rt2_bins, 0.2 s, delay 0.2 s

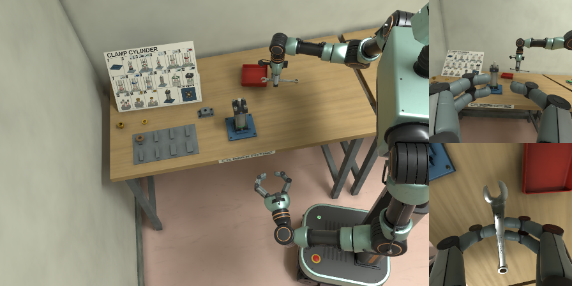R 466 -448 969, 2 -3 -100, 10 -99 3, 10, tips 0 -14 129, 12 12 130, -12 12 130. L 422 94 1081, 37 -92 11, -93 -37 0, 29, tips 0 24 129, 12 -23 131, -12 -23 131. Base. Camera 371 761 2317, 19 -52 -84, -97 -21 -9

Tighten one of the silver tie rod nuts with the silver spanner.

0 133 147 138 128 129 142 255 128 128 128 128 128 128 128 128 128 128 128 128 128 128 128 196 128 128 128 128 128 128 128 128 128 128 128 128
